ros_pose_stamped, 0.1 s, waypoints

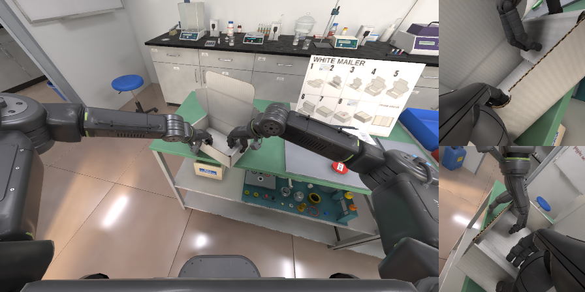R 494 -68 855, 0 0 -100, 62 78 0, 29, tips 13 19 104, 18 61 105, 3 61 104, -10 64 102, -23 65 92. L 530 64 814, 3 -1 -100, -77 63 -3, 66, tips 12 0 105, 18 -78 105, 2 -79 106, -10 -79 102, -23 -79 90. Base. Head 0 48. Camera 125 -1 1277, 67 0 -74, 0 -100 0
right_pose: {position: {x: 0.4936, y: -0.0678, z: 0.8548}, orientation: {x: 0.329, y: 0.944, z: -0.002, w: 0.000}}
right_gripper: {position: 0.0294}
right_thumb: {thumb_x: 0.0126, thumb_y: 0.0189, thumb_z: 0.1038}
right_index: {index_x: 0.0176, index_y: 0.0606, index_z: 0.1048}
right_middle: {middle_x: 0.0033, middle_y: 0.0613, middle_z: 0.1040}
right_ring: {ring_x: -0.0105, ring_y: 0.0635, ring_z: 0.1023}
right_little: {little_x: -0.0230, little_y: 0.0647, little_z: 0.0917}
left_pose: {position: {x: 0.5296, y: 0.0636, z: 0.8142}, orientation: {x: -0.427, y: 0.904, z: -0.014, w: 0.011}}
left_gripper: {position: 0.0659}
left_thumb: {thumb_x: 0.0124, thumb_y: -0.0002, thumb_z: 0.1047}
left_index: {index_x: 0.0176, index_y: -0.0783, index_z: 0.1054}
left_middle: {middle_x: 0.0024, middle_y: -0.0791, middle_z: 0.1059}
left_ring: {ring_x: -0.0104, ring_y: -0.0790, ring_z: 0.1020}
left_little: {little_x: -0.0232, little_y: -0.0786, little_z: 0.0904}
base: {forward: 0.0000, left: 0.0000, turn_left: 0.000}
head: {pan: -0.001, tilt: 0.839}

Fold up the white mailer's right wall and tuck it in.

right_pose: {position: {x: 0.4943, y: -0.0675, z: 0.8422}, orientation: {x: 0.329, y: 0.944, z: 0.005, w: 0.002}}
right_gripper: {position: 0.0162}
right_thumb: {thumb_x: 0.0139, thumb_y: 0.0283, thumb_z: 0.1023}
right_index: {index_x: 0.0176, index_y: 0.0637, index_z: 0.1053}
right_middle: {middle_x: 0.0033, middle_y: 0.0619, middle_z: 0.1051}
right_ring: {ring_x: -0.0105, ring_y: 0.0616, ring_z: 0.1022}
right_little: {little_x: -0.0229, little_y: 0.0631, little_z: 0.0918}
left_pose: {position: {x: 0.5302, y: 0.0636, z: 0.8016}, orientation: {x: -0.422, y: 0.907, z: 0.001, w: -0.001}}
left_gripper: {position: 0.0694}
left_thumb: {thumb_x: 0.0124, thumb_y: -0.0003, thumb_z: 0.1047}
left_index: {index_x: 0.0175, index_y: -0.0791, index_z: 0.1054}
left_middle: {middle_x: 0.0027, middle_y: -0.0884, middle_z: 0.1071}
left_ring: {ring_x: -0.0104, ring_y: -0.0791, ring_z: 0.1017}
left_little: {little_x: -0.0234, little_y: -0.0799, little_z: 0.0903}
base: {forward: 0.0001, left: -0.0003, turn_left: 0.000}
head: {pan: -0.003, tilt: 0.839}
